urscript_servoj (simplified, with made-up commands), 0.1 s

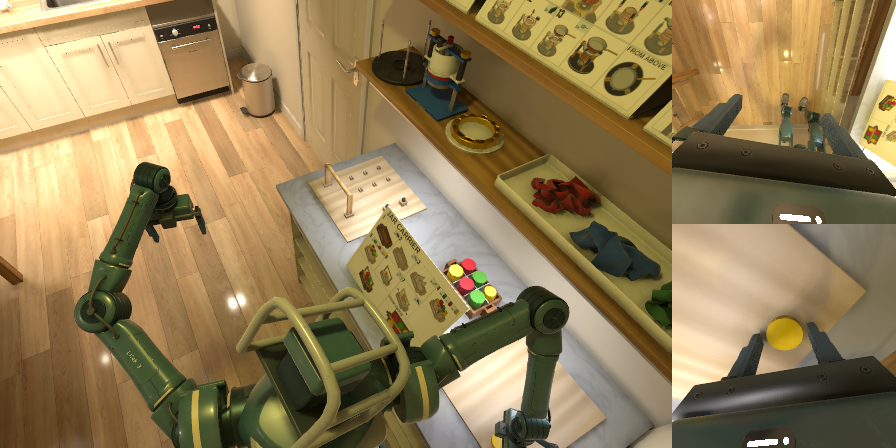R joints 150 68 82 120 98 38 -73, -84 -501 28, 0 0 -100, -86 51 0, 62. L joints 114 35 -85 65 100 -115 33, 530 262 418, 0 0 -100, 0 -100 0, 110. Torso joints 473. Base. Camera -180 13 1274, 60 -15 -79, -23 -97 1
right: servoj([2.6161, 1.1844, 1.4318, 2.0976, 1.7048, 0.6632, -1.2718])
right: rq_move(111)
left: servoj([1.9841, 0.6152, -1.4825, 1.1305, 1.7530, -2.0061, 0.5713])
left: rq_move(0)
set_torso([0.473])
set_base([0.000, 0.000, 0.0000])

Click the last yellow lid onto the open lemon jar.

right: servoj([2.6185, 1.1952, 1.4382, 2.0921, 1.7189, 0.6564, -1.2827])
